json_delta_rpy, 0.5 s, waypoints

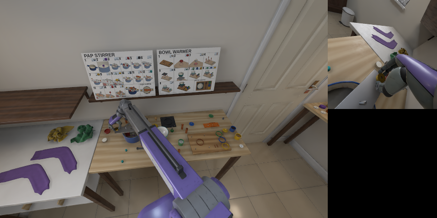R 733 207 112, 0 0 -100, 6 100 0, 22, tips 15 31 122, 24 67 123, 6 68 123, -9 31 78, -18 32 69. Base. Camera 31 136 892, 66 -31 -69, -43 -90 0

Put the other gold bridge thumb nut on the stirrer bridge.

{"arm": {"position": {"x": -0.3, "y": 0.1, "z": 0.0}, "rotation": {"roll": -0.3, "pitch": -0.1, "yaw": -44.9}, "grip": 0.07, "thumb": {"thumb_x": 1.6, "thumb_y": 11.8, "thumb_z": -3.6}, "index": {"index_x": -0.8, "index_y": -8.1, "index_z": -1.2}, "middle": {"middle_x": -0.3, "middle_y": -6.4, "middle_z": -1.8}, "ring": {"ring_x": 0.8, "ring_y": -1.6, "ring_z": -6.6}, "little": {"little_x": 2.4, "little_y": -2.1, "little_z": -8.2}}, "base": {"forward": 0.5, "left": 0.0, "turn_left": 0.0}}
